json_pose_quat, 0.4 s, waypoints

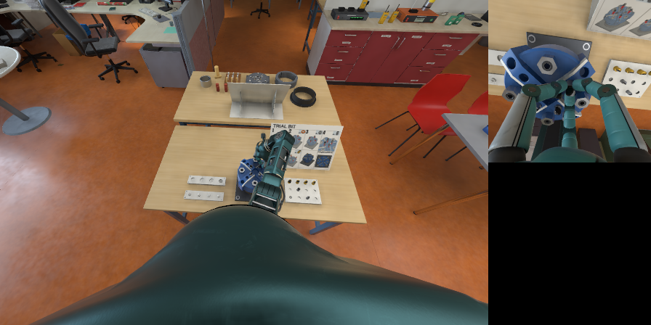R 548 -152 211, 0 0 -100, -52 -85 0, 11, tips 0 -13 152, 12 7 152, -12 7 152. Camera 99 -7 960, 52 -5 -85, -9 -100 0
{"arm": {"position": [0.548, -0.152, 0.211], "rotation": [0.001, 0.963, -0.271, 0.000], "gripper": 0.011, "thumb": [0.000, -0.013, 0.152], "index": [0.012, 0.007, 0.152], "middle": [-0.012, 0.007, 0.152]}}

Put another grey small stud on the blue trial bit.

{"arm": {"position": [0.547, -0.152, 0.208], "gripper": 0.000, "thumb": [0.000, -0.005, 0.147], "index": [0.001, -0.003, 0.145], "middle": [0.001, 0.000, 0.145]}}
